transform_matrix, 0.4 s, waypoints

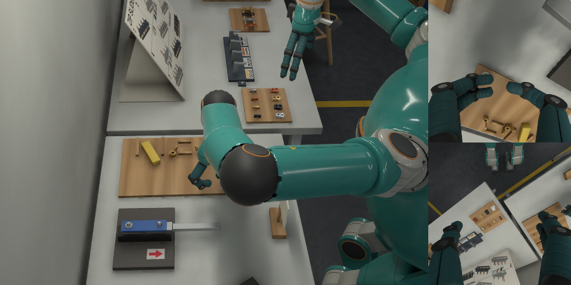R 368 -53 241, 0 0 -100, 0 100 0, 126, tips 0 -75 146, 12 74 147, -12 74 147. L 434 255 46, 0 0 -100, 54 84 0, 19, tips 0 19 129, 12 -17 130, -12 -18 130. Camera 79 996 971, 32 -65 -69, -88 -47 3
right matrix: -1.000 0.002 0.000 0.368 0.002 1.000 0.000 -0.053 0.000 0.000 -1.000 0.241; gripper: 0.126; thumb: 0.000 -0.075 0.146; index: 0.012 0.074 0.147; middle: -0.012 0.074 0.147
left matrix: -0.839 0.544 -0.001 0.434 0.544 0.839 0.003 0.255 0.002 0.002 -1.000 0.046; gripper: 0.019; thumb: 0.000 0.019 0.129; index: 0.012 -0.017 0.130; middle: -0.012 -0.018 0.130

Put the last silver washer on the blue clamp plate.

right matrix: -1.000 0.001 0.000 0.368 0.001 1.000 0.001 -0.053 0.000 0.001 -1.000 0.242
left matrix: -0.829 0.559 0.004 0.421 0.559 0.829 0.000 0.229 -0.004 0.002 -1.000 0.017; middle: -0.012 -0.017 0.131
